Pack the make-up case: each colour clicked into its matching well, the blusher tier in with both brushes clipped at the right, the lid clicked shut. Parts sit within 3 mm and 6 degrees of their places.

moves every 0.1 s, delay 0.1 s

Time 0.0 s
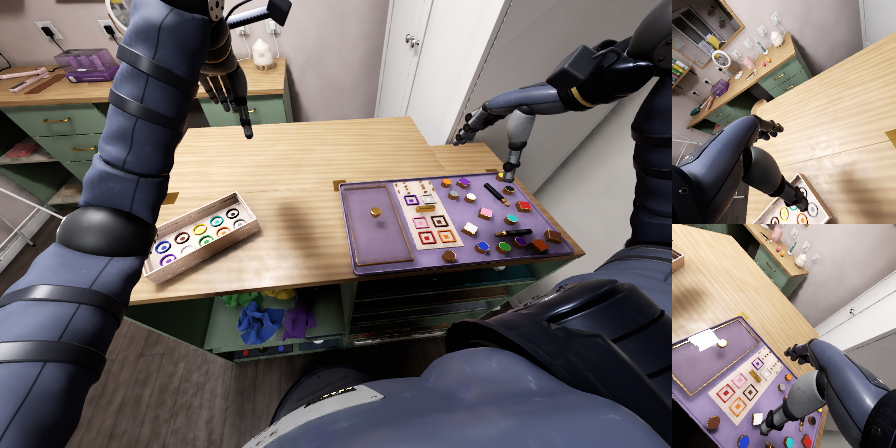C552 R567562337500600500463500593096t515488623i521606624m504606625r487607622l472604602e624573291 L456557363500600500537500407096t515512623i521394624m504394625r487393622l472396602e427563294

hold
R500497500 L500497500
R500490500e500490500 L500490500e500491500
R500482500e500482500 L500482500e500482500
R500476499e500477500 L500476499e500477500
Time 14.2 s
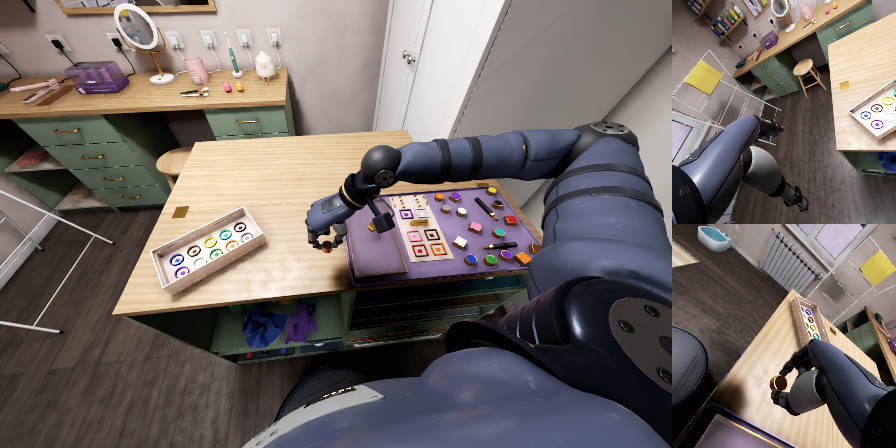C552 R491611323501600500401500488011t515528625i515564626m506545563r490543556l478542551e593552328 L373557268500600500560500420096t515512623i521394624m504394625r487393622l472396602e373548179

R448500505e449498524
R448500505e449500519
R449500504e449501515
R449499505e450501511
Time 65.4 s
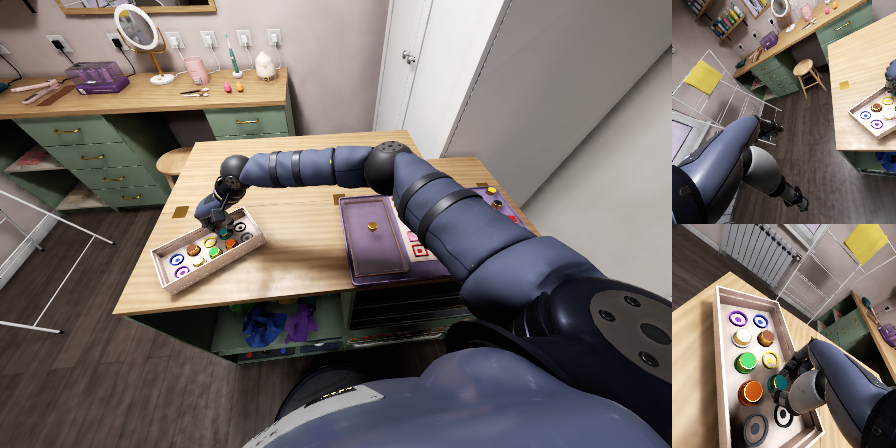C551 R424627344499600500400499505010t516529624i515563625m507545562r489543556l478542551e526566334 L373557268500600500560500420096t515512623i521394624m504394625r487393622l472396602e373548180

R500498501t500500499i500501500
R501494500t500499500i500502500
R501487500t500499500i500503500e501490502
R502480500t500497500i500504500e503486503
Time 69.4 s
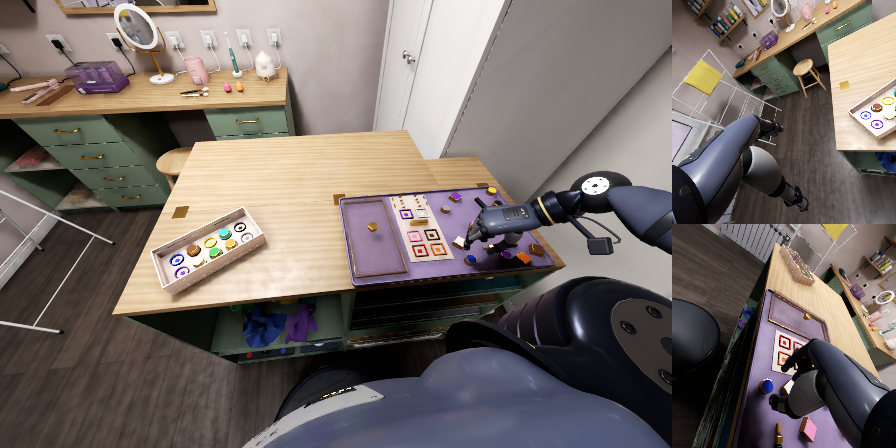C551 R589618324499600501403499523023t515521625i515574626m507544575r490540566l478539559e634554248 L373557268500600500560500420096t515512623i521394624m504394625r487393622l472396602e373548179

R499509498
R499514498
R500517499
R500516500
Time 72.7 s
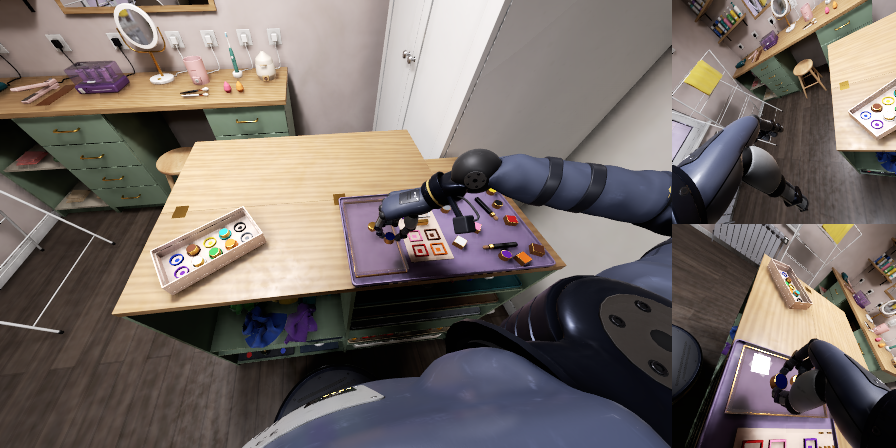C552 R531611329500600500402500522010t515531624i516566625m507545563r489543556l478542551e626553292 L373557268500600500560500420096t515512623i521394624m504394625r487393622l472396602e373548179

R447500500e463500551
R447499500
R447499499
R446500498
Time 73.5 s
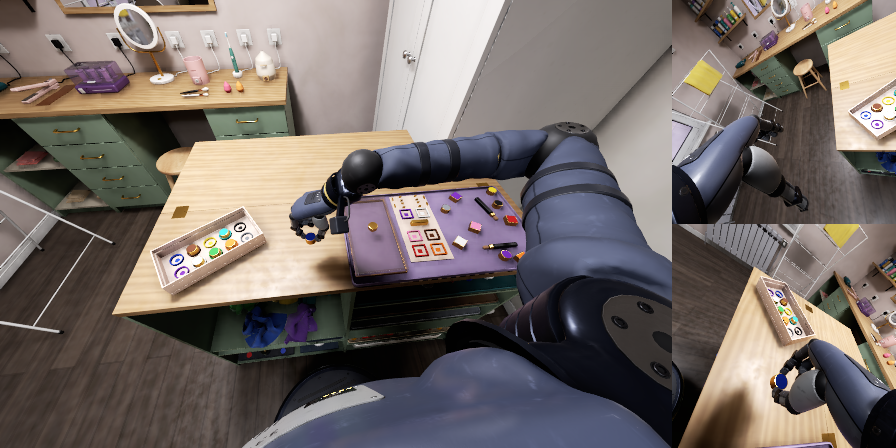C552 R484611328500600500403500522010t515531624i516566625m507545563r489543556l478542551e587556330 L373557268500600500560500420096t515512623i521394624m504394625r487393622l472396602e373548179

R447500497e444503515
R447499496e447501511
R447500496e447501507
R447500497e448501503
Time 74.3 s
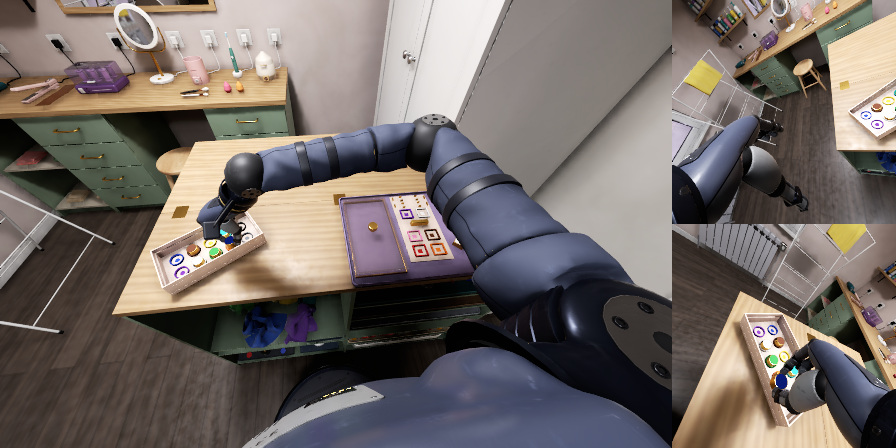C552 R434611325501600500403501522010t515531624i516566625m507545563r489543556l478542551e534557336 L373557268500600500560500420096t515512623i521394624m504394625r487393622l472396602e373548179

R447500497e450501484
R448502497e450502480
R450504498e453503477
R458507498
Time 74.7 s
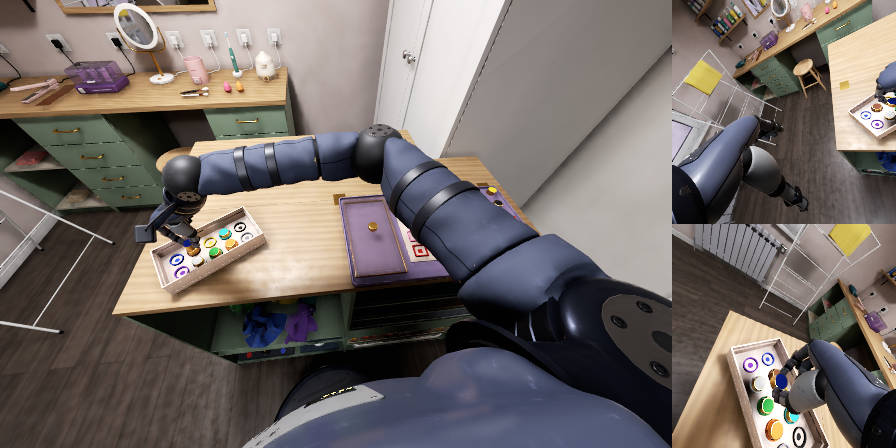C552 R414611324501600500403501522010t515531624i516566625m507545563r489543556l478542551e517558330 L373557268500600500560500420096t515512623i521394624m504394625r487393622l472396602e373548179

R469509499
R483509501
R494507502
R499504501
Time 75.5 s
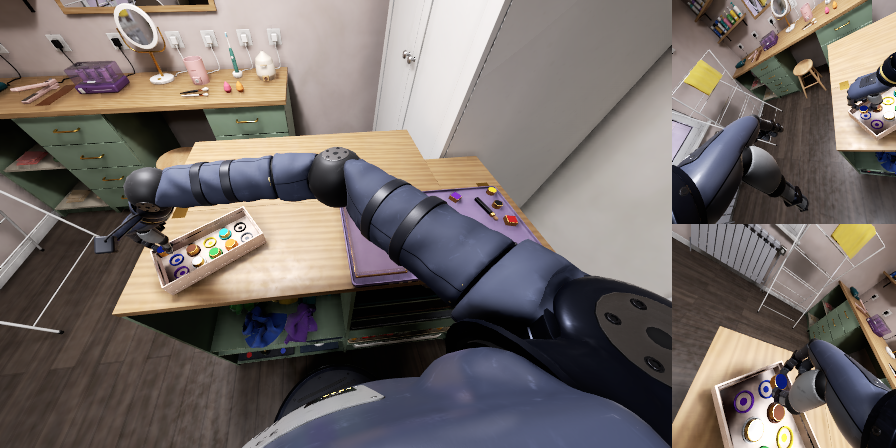C551 R399616323500600500403500522010t515531624i516566625m507545563r489543556l478542551e503561322 L373557268500600500560500420096t515512623i521394624m504394625r487393622l472396602e373548179

R503517503
R503520502
R501517501501500500500
R500513500t501513496i502485496
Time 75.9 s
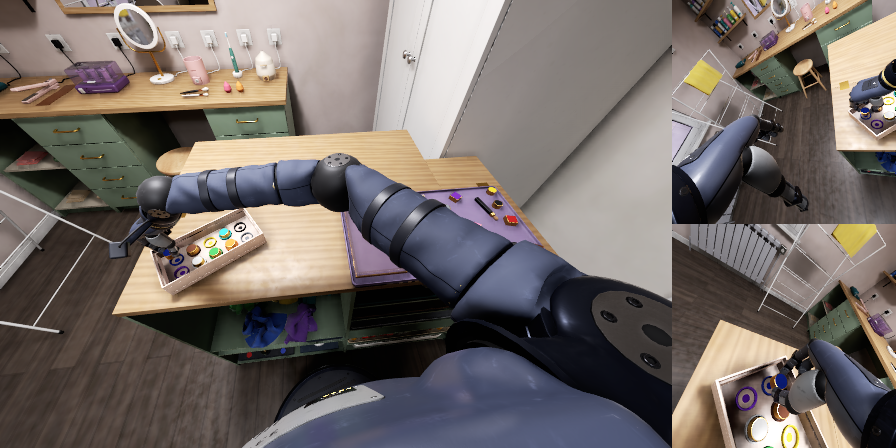C552 R400622324499600500403499522010t516531624i516566625m507545563r489543556l478542551e503565322 L373557268500600500560500420096t515512623i521394624m504394625r487393622l472396602e373548179

R500507499
R500505499
R500505500
R501504500e500506499
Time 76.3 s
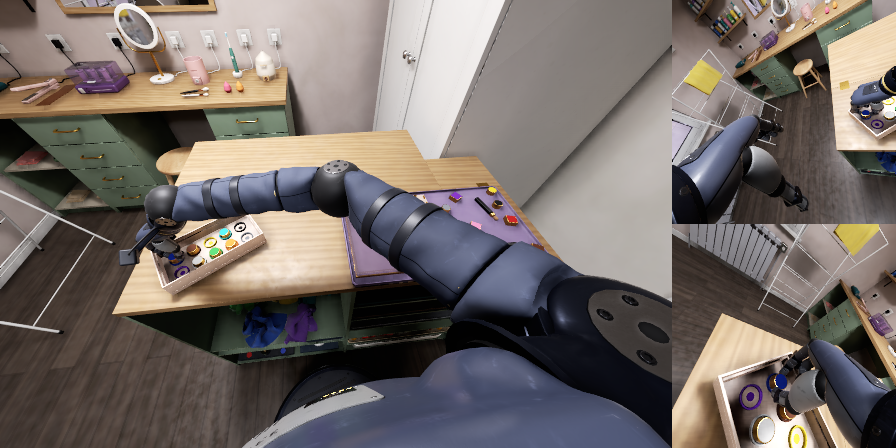C551 R399626324499600501403499522010t516530624i516566625m507545563r489543556l478542551e503568321 L373557268500600500560500420096t515512623i521394624m504394625r487393622l472396602e373548179

R501503500e501508499
R501504501e501506499
R501505501e500505499
hold
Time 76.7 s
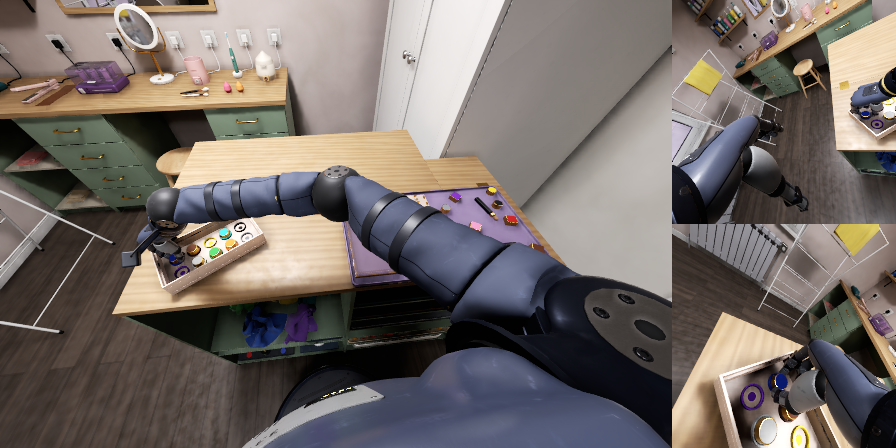C551 R399627324499600501402499522010t516530624i516565625m507545563r489543556l478542551e503570321 L373557268500600500560500420096t515512623i521394624m504394625r487393622l472396602e373548180

hold
hold
R501502501t500507498i500493498
R501500501t500501500i500501500
R500498501t500499500i500501500
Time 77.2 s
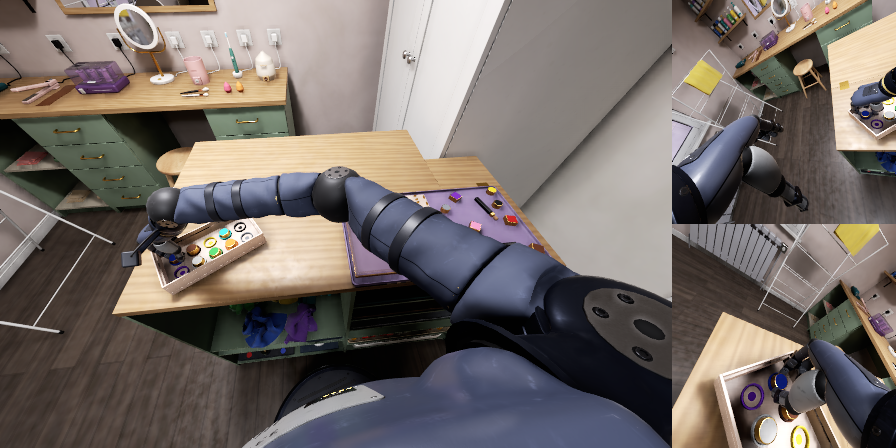C551 R399627324499600501402499522011t516530624i515566625m507545563r489543556l478542551e503570321 L373557268500600500560500420096t515512623i521394624m504394625r487393622l472396602e373548180

R500495501t500497500i501502500
R500488500t500497500i500503500
R502481500
R510474502t500497500i500501500m500499504r500498504l500499503
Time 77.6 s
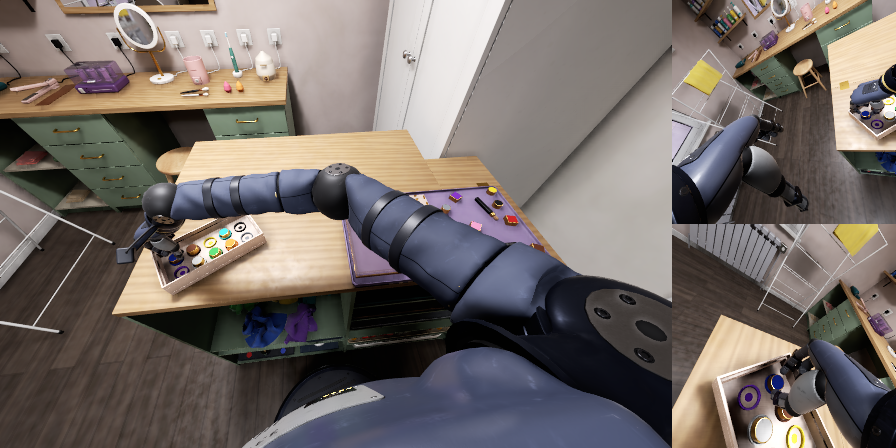C552 R400623324499600501403499522015t516527624i516569625m507545563r489543556l478542551e504569321 L373557268500600500560500420096t515512623i521394624m504394625r487393622l472396602e373548179

R520471504t500497500m500498507
R537478508499501500500m500498508r500498507l501498506e536487524
R552489512499502500500i499500500m499500506r500500504l501500503e548491527
R560496514500502500500t499499500m499500504r500500504l500500503
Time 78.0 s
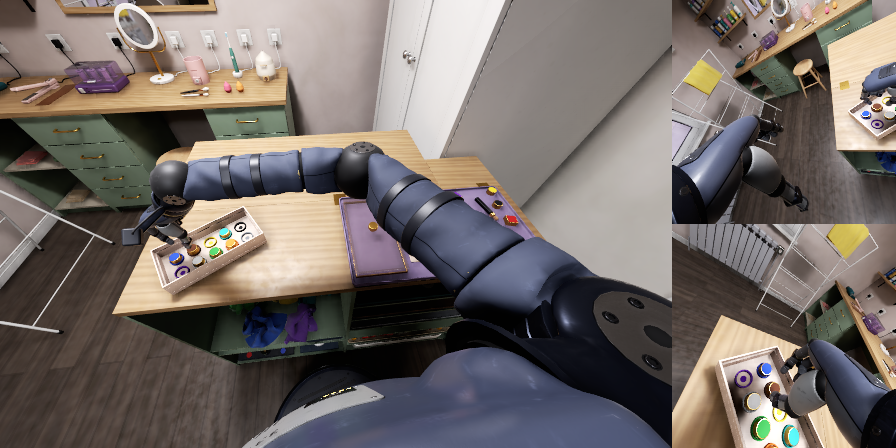C551 R415613327499600501403499524018t516524624i516570625m506543572r490541562l478540556e519563331 L373557268500600500560500420096t515512623i521394624m504394625r487393622l472396602e373548179

R561499513500502499500i499501500m500500502l500500502
R560501512499502499500t500499500r500500502
R559501513499502499500t500499500m500500501r500500502e558498510
R559501513l501500501e557497505
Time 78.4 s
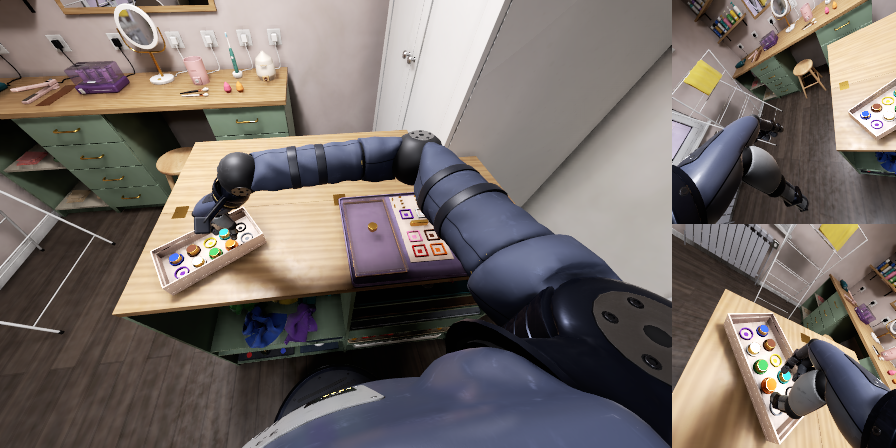C551 R441613333499600501404499527019t515523624i515571625m506543573r490541565l478540558e545563338 L373557268500600500560500420096t515512623i521394624m504394625r487393622l472396602e373548179

R559501513499502499500t500499500r500499501e560496501
R560501513
R560501513500502499500l500499501
R559500513
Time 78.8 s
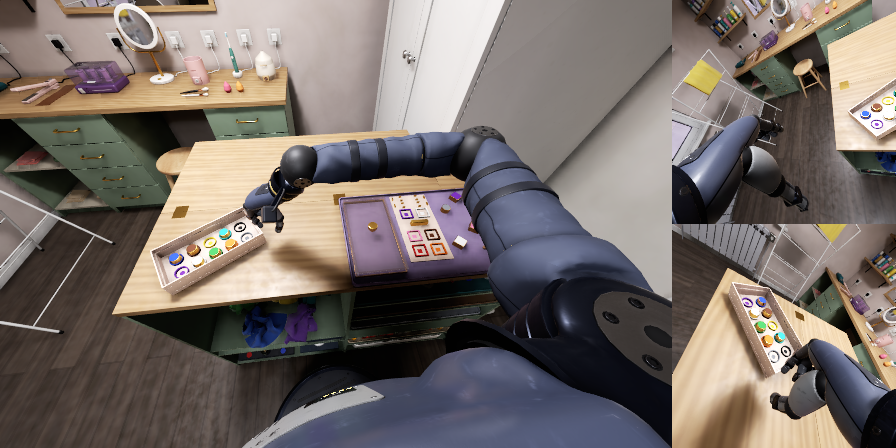C552 R466613338499600501405499530020t515523624i515571625m506543574r490540566l479539559e570561336 L373557268500600500560500420096t515512623i521394624m504394625r487393622l472396602e373548179

R559500513499502500500
R559500513499502500500
R559501513499502499500e552492474
R559501513e550491470
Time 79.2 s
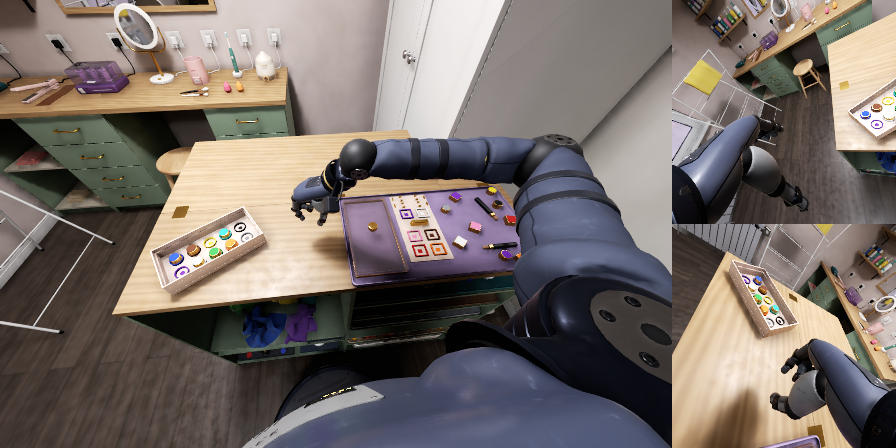C552 R492613344499600501405499533020t515522624i515571625m506543574r490540566l478539560e595560326 L373557268500600500560500420096t515512623i521394624m504394625r487393622l472396602e373548179

R559500513500502500500t500499500i500501500e547491466
R559500512500502500500
R559500513500502499500
R558501513499502499500
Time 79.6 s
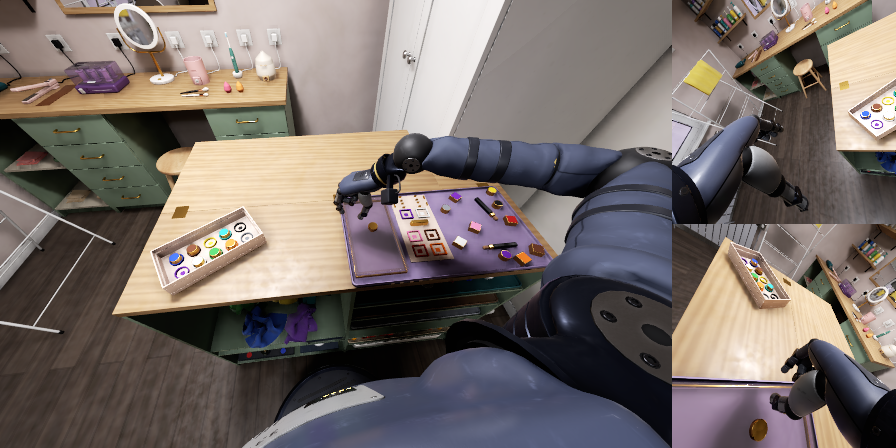C551 R515613349499600501406499535021t515522624i515572625m506543574r490540566l478539560e610557314 L373557268500600500560500420096t515512623i521394624m504394625r487393622l472396602e373548179

R558501513499502500500
R559500513500502500500
R559500513500502499500
R559500513500502499500
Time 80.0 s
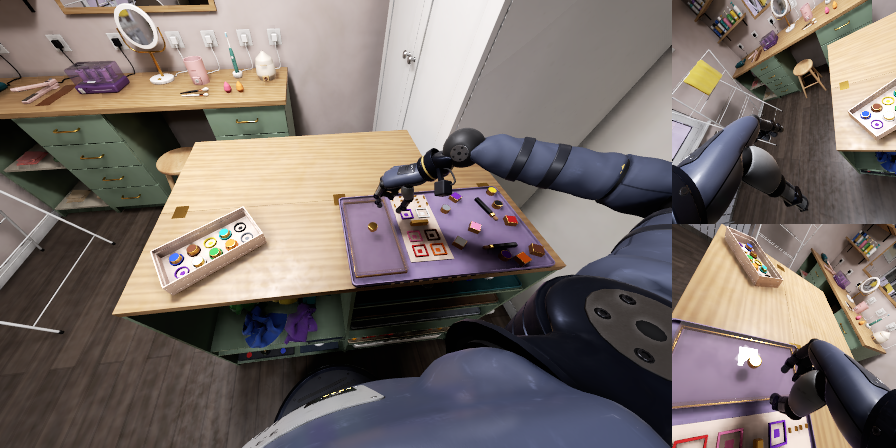C552 R541613354499600501408499538021t515522624i515572625m506543574r490540566l478539560e623554298 L373557268500600500560500420096t515512623i521394624m504394625r487393622l472396602e373548179

R558500513t500499500
R558500514500502500500
R559500513
R559501513499502499500
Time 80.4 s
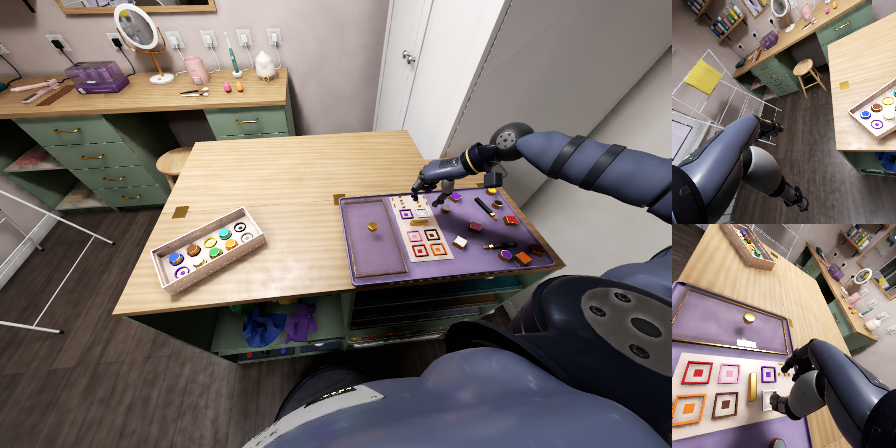C552 R570613361499600501409499541022t515521624i515572625m506543574r490540566l478539560e629551285 L373557268500600500560500420096t515512623i521394624m504394625r487393622l472396602e373548179

R559501513500502499500i500501500
R558500513500502500500
R559500513500502500500e501503499
R558501513500502499500
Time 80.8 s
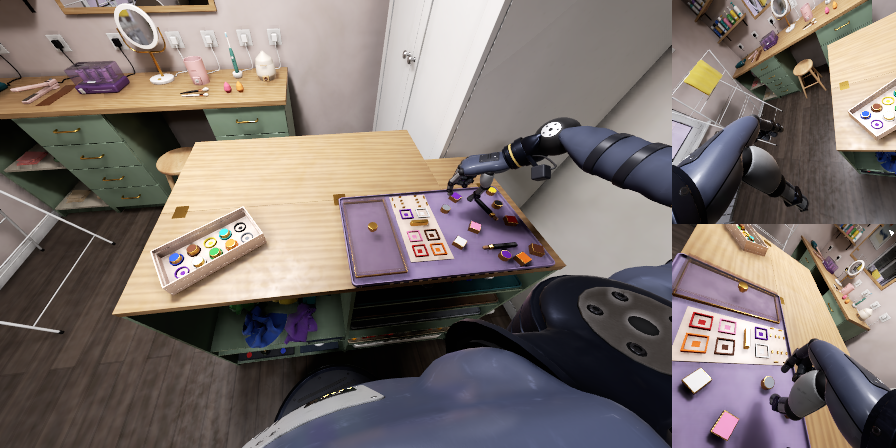C551 R596613366499600500410499544022t515521624i515573625m506543574r490540566l478539560e630550282 L373557268500600500560500420096t515512623i521394624m504394625r487393622l472396602e373548180

R558501513500502499500t500499500
R556502512
R551505511500501499500
R540508509500502499500
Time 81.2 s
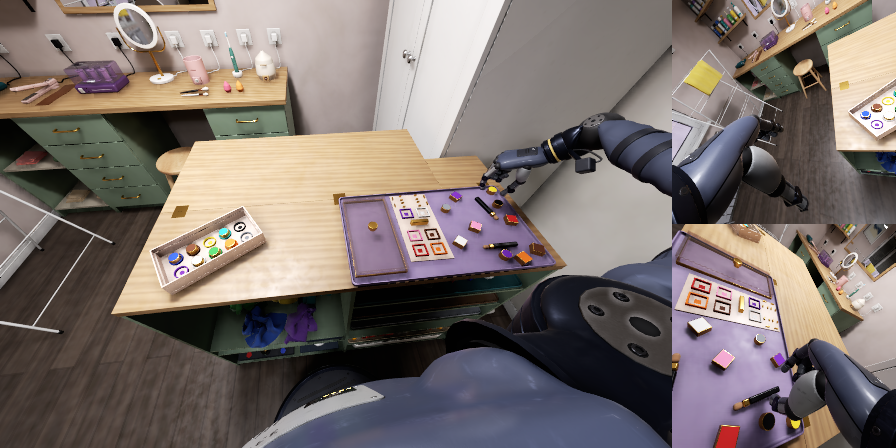C551 R620613372499600501411499546023t515520624i515573625m506543574r490540566l478539560e628552288 L373557268500600500560500420096t515512623i521394624m504394625r487393622l472396602e372548180

R528510507
R515509504
R505507501
R501503500
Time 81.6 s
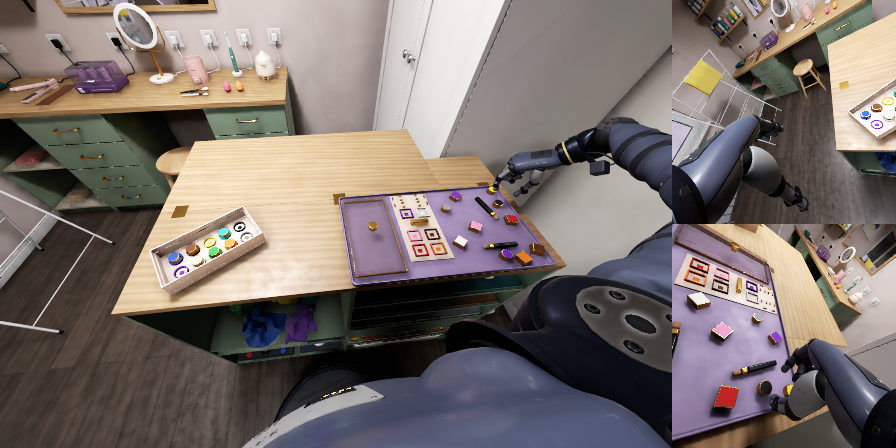C552 R628617373499600500412499547023t515520624i515573625m506543574r490540566l478539560e626554293 L373557268500600500560500420096t515512623i521394624m504394625r487393622l472396602e372548180

R500501500
hold
hold
R500504499500505500500
R499509497500509500500
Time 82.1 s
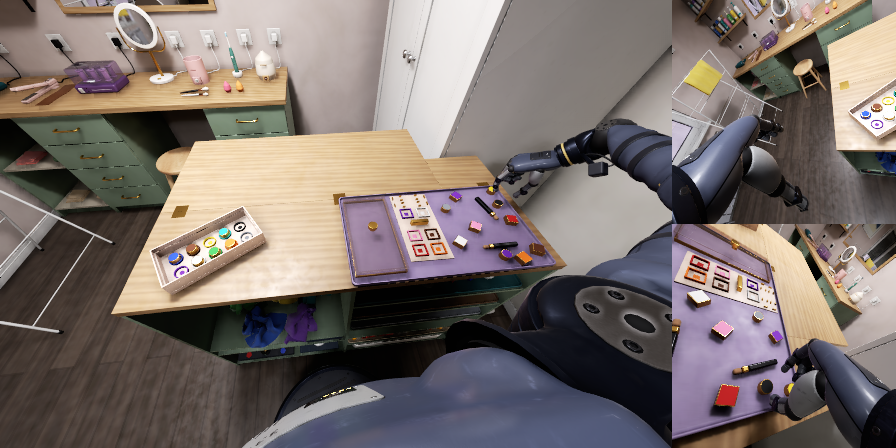C552 R628618374500600501412500548023t515520624i515573625m506543574r490540566l478539560e626554292 L373557268500600500560500420096t515512623i521394624m504394625r487393622l472396602e372548180

R499513497500507500500
R499516498
R500517499
R500514501t500504500i500495500
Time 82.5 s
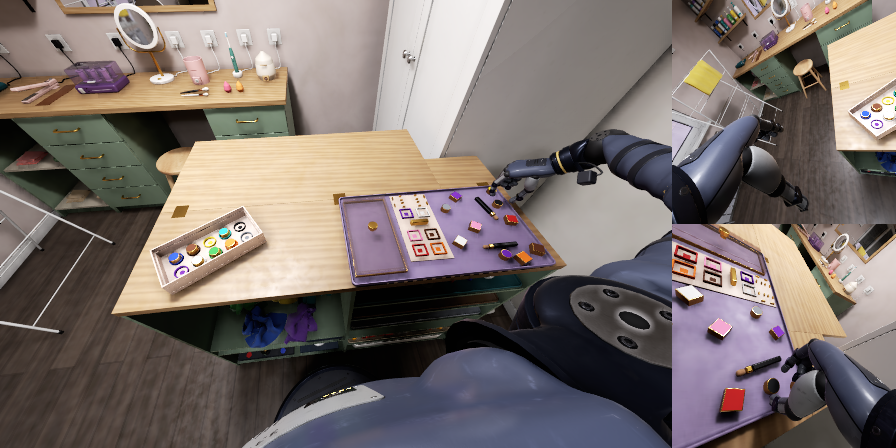C551 R628623373500600500416500555023t515520624i515573625m506543574r490540566l478539560e627554291 L373557268500600500560500420096t515512623i521394624m504394625r487393622l472396602e372548180

R500510500t500505500
R500505500i500494500
R500502500t500504500i500494500
R500501500t500503500i500494500
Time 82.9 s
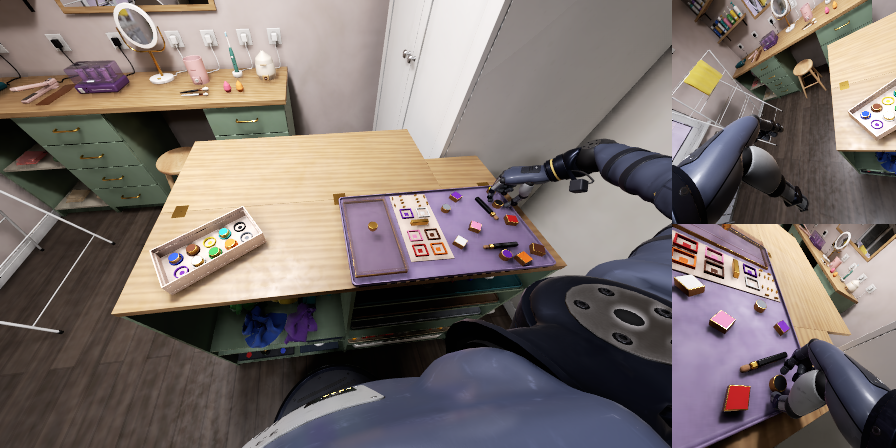C551 R628628373500600500416500555016t515525624i515568626m506543574r490540566l478539560e626555292 L373557268500600500560500420096t515512623i521394624m504394625r487393622l472396602e372548180

Rt500503500i500494500
Rt500499500i500498499
Rt501504499i501494498m500500499r500500499l501500499
Rt501509498i501491497m500500497r500500497l501500497
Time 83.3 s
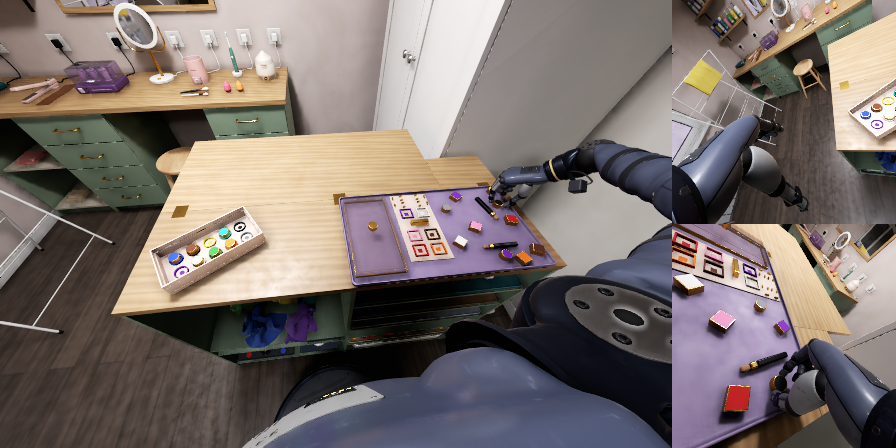C551 R628628373500600500416500555013t515525624i515564625m506543574r490540566l478539560e626555292 L373557268500600500560500420096t515512623i521394624m504394625r487393622l472396602e372548180

Rt501513497i501490497
Rm500500497r500500497l501500497
Ri502490497m500500497r500500497l501501497
R500498500m500500497
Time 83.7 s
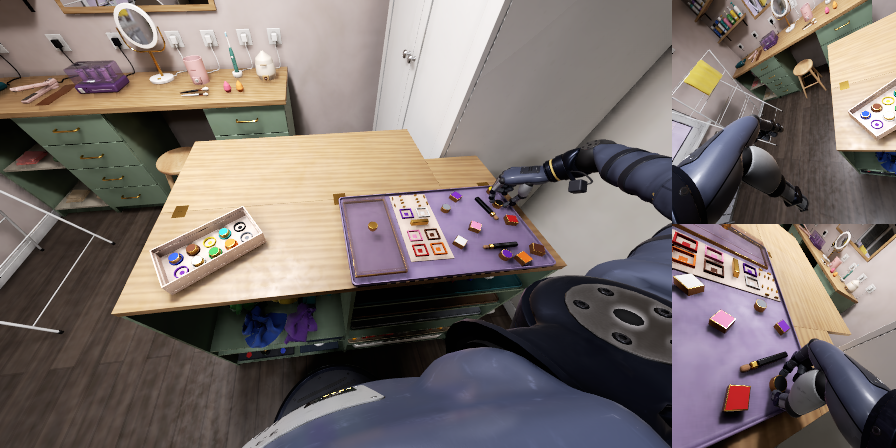C552 R628628373500600500416500555011t515527624i515563625m506543571r490540563l479539557e626555292 L373557268500600500560500420096t515512623i521394624m504394625r487393622l472396602e372548180

R500494500m500500497r500500497l500500498
R500486500m500500497l500500498
R498479499500499500500m500500497r500501497l500500498
R488471498
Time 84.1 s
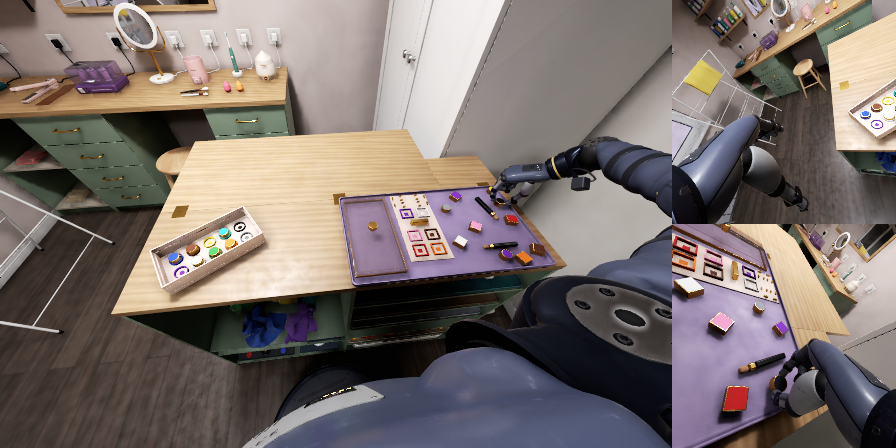C552 R628624373500600500416500555011t515527624i516563625m506543567r490540559l479540553e627553290 L373557268500600500560500420096t515512623i521394624m504394625r487393622l472396602e372548180

R477468497500498500500m500500497r500501498l500501499
R464473496500497500500
R454483494
R449492494500498501500t502511497i501490497m500502499r500501499l500501499
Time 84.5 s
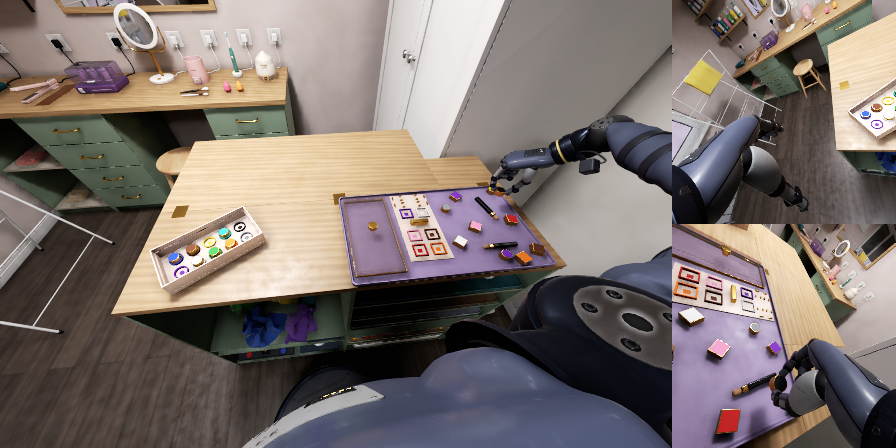C551 R618613371500600500415500552011t515527624i516563625m506543564r490541557l478540552e629551286 L373557268500600500560500420096t515512623i521394624m504394625r487393622l472396602e372548180

R448497494500497501500
R448499494500497500500
R447500494500497500500r500502499
R447500493500497501500
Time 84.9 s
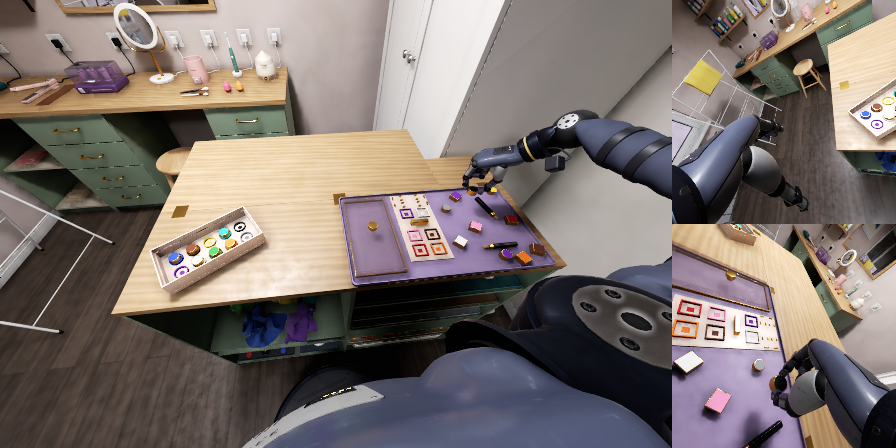C552 R593611369500600501412500548012t515527624i516563625m506545562r490542556l478541551e630550284 L373557268500600500560500420096t515512623i521394624m504394625r487393622l472396602e372548180

R448500493500497501500
R448500494
R448500494500498500500
R448500494500497500500
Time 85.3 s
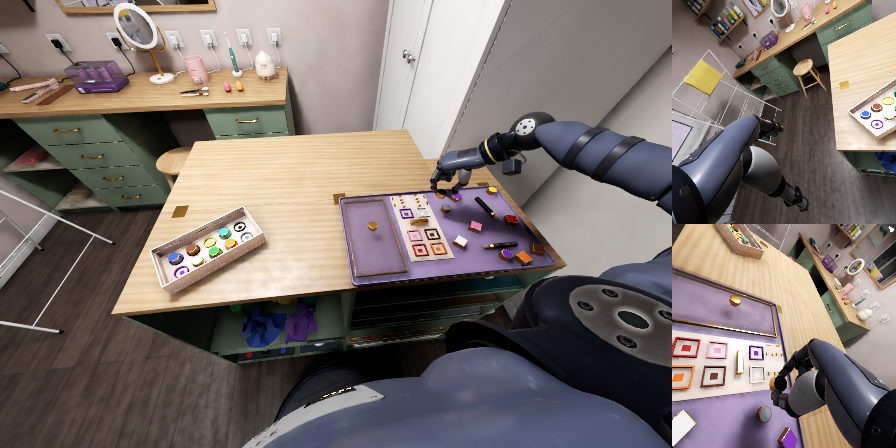C551 R573611366500600501411500545012t515527624i516563625m506545562r490543556l478541551e629551287 L373557268500600500560500420096t515512623i521394624m504394625r487393622l472396602e372548180

R448499494500497500500
R448500493500497500500
R448500494500497501500e486508526
R448500494500498501500e482506528
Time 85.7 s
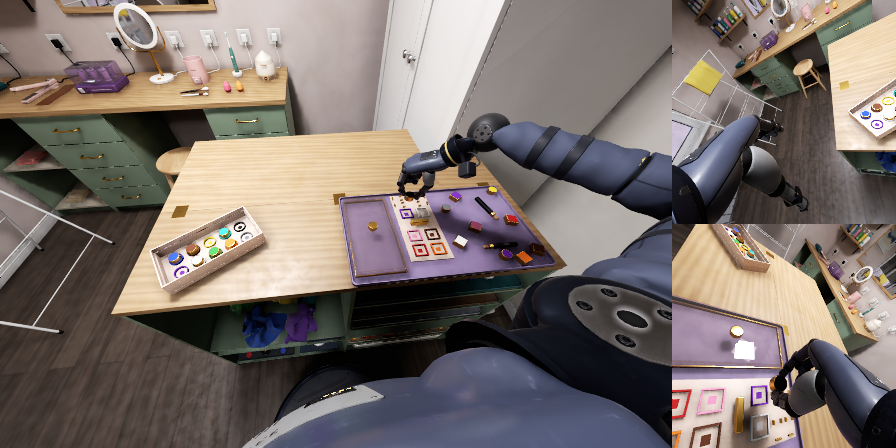C551 R547611363500600500409500541012t515527624i516563625m506545562r490543556l478541551e622555299 L373557268500600500560500420096t515512623i521394624m504394625r487393622l472396602e372548180

R448499494500498500500e480505529
R448499493500497500500
R447499493500497500500
R448500494500498500500
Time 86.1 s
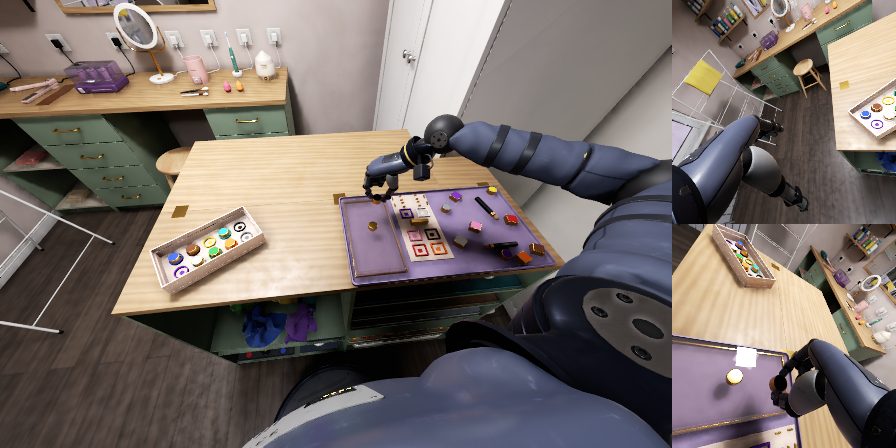C551 R524610360500600500407500537012t515527624i516563625m506545562r490543556l478541551e612558312 L373557268500600500560500420096t515512623i521394624m504394625r487393622l472396602e372548180

R448500494500498501500
R448499494500497501500
R448499494501497500500
R448500493501497500500
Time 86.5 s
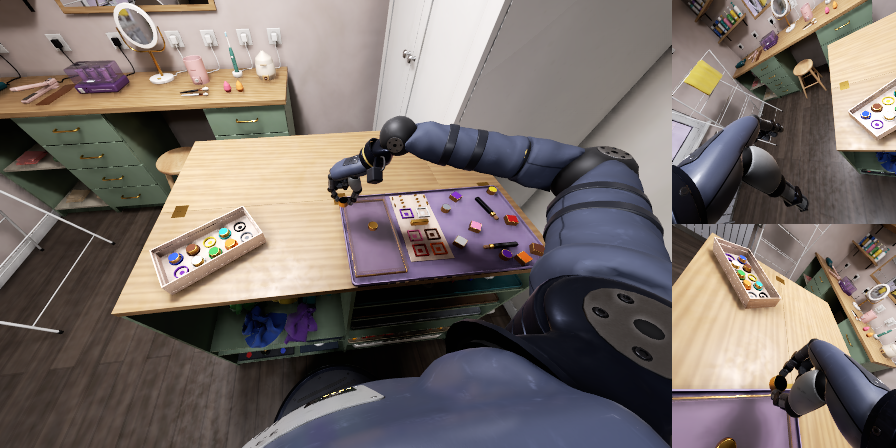C552 R501610358500600500406500534012t515527624i516563625m506545562r490543556l478541551e596562325 L373556268500600500560500420096t515512623i521394624m504394625r487393622l472396602e372548180

R448500493e457501523
R448500494500498500500
R448499494500497501500
R449500493500497501500
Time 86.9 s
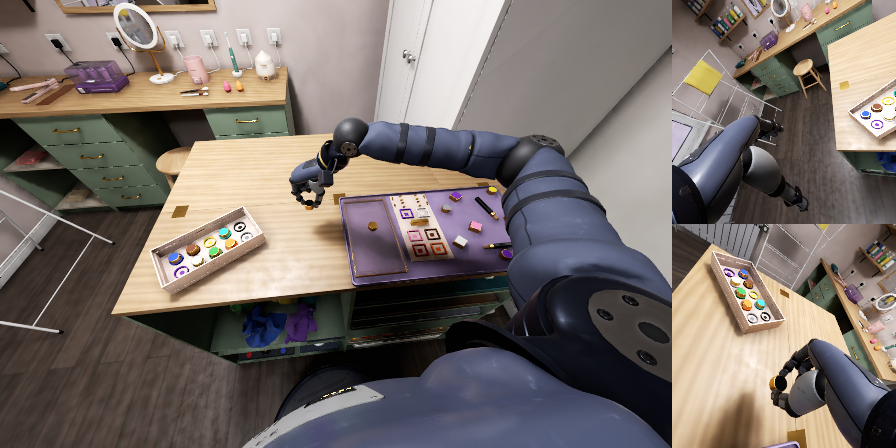C551 R478610355500600500405500530012t515527624i516563625m506545562r490543556l478541551e577563334 L373557268500600500560500420096t515512623i521394624m504394625r487393622l472396602e372548180

R449500493501498500500
R448500493501498500500
R448500494500497500500e450499505
R449501494500497501500e451497502
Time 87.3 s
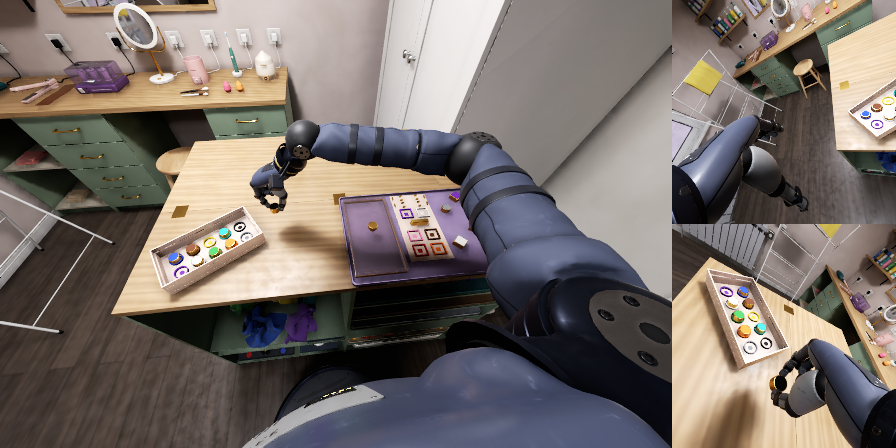C552 R455611352500600500404500526012t515527624i516563625m506545562r490543556l478541551e555564338 L373557268500600500560500420096t515512623i521394624m504394625r487393622l472396602e372548180

R452503494501498501500
R461507495501498501500
R471510496
R484510498
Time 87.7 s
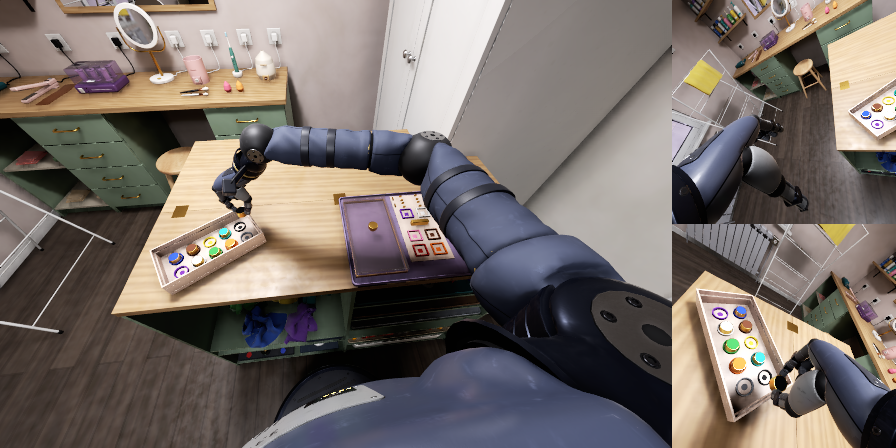C551 R436613350500600500403500523012t515527624i516563625m506545562r490543556l478541551e538565336 L373557268500600500560500420096t515512623i521394624m504394625r487393622l472396602e373548180

R494507500
hold
hold
hold
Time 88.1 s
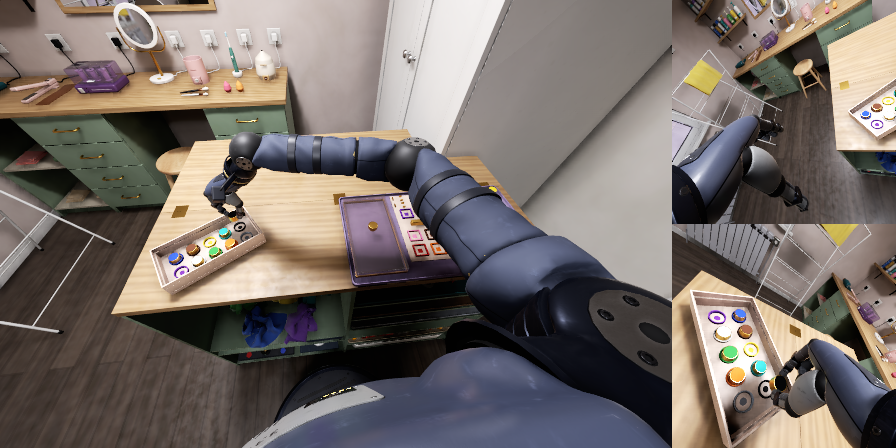C552 R433615350499600500403499523012t515527624i516563625m506545562r490543556l478541551e536566336 L373557268500600500560500420096t515512623i521394624m504394625r487393622l472396602e372548180

hold
R500509501t500512497i501488497
R499518502t500513496i502487496
R499521501
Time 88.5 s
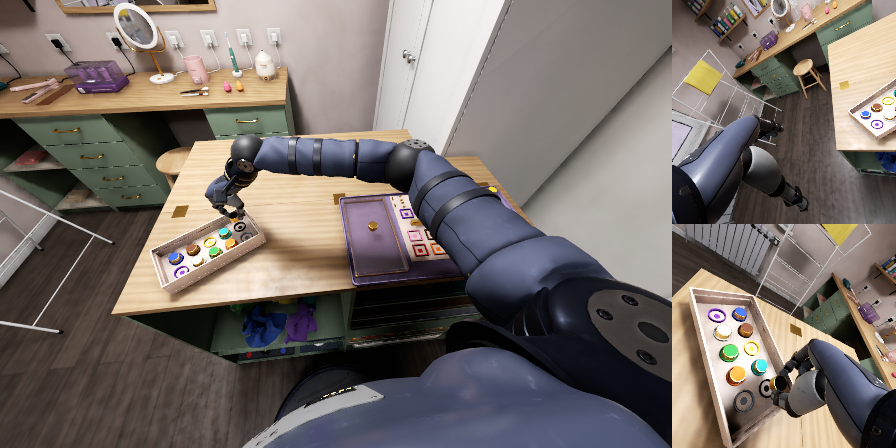C551 R433618350500600500403500523012t515527624i515563625m506545562r490543556l478541551e536567336 L373557268500600500560500420096t515512623i521394624m504394625r487393622l472396602e373548180

R500518501t501513497
R500513500
R500507500
R500504500
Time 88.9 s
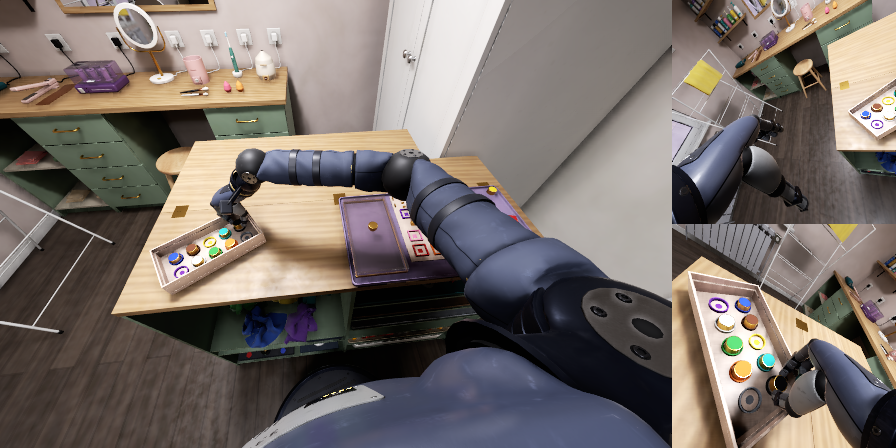C552 R432625350499600500403499523012t514527624i516563625m506545562r490543556l478541551e535571335 L373557268500600500560500420096t515512623i521394624m504394625r487393622l472396602e373548180

R500505500
R500505500
R501504500
R501505500
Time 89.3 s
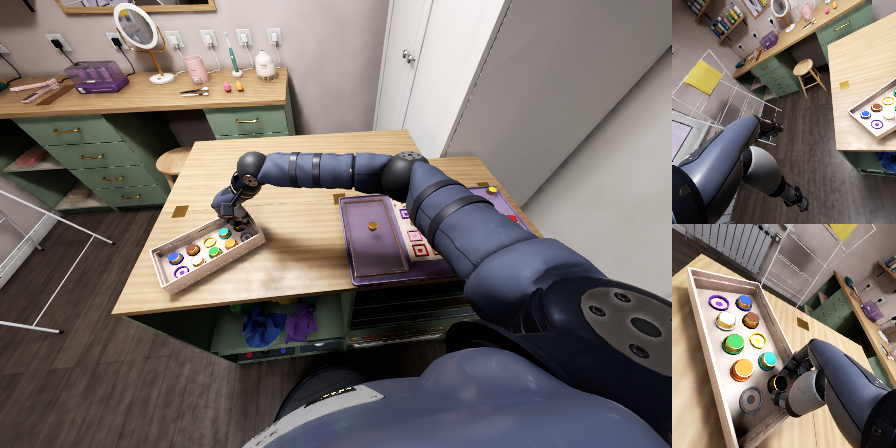C551 R432626351499600500403499523012t514527624i516563625m506545562r490543556l478541551e535572335 L373557268500600500560500420096t515512623i521394624m504394625r487393622l472396602e372548180

R500505500
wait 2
R500502500t502507498i501494498
R500500500t500499500i500499500
R500497500t500498500i500501500
R500494500t500498500i500503500
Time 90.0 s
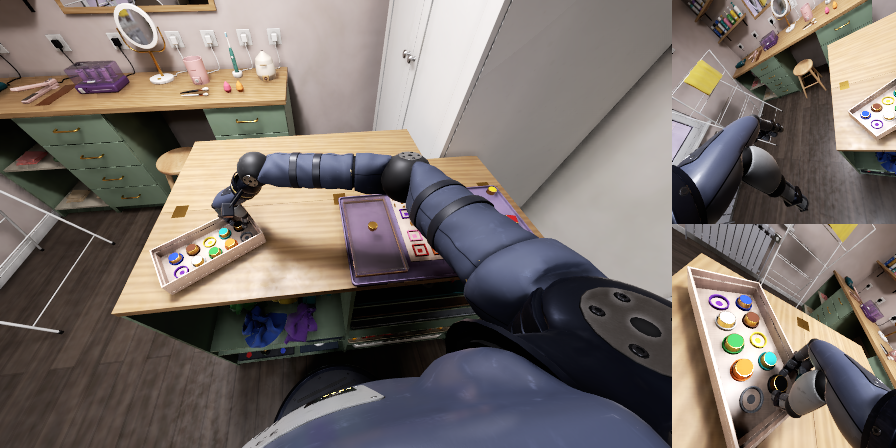C551 R432626350499600500403499523014t514526624i516563625m506545563r490543556l478541551e535572335 L373557268500600500560500420096t515512623i521394624m504394625r487393622l472396602e373548180

R501487500t500497500i500503500
R503479500e503486504
R511473501t501500500i500504500m500499504r500498504l500500502
R523472503t501500500m500498507l500499503
